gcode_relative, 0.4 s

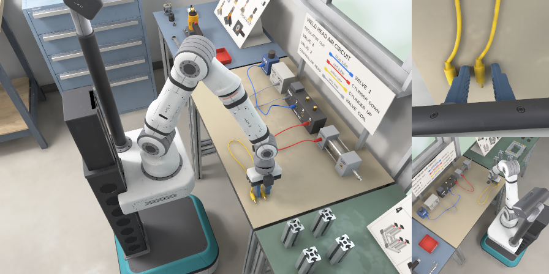R 377 -258 15, 0 -17 -98, 100 0 0, 29. Base. Camera -8 -802 1059, 20 62 -76, 95 -32 -1

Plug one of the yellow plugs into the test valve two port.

G91 G1 X0.1 Y0.0 Z-0.6 A0.0 B0.0 C-0.5 S0.0
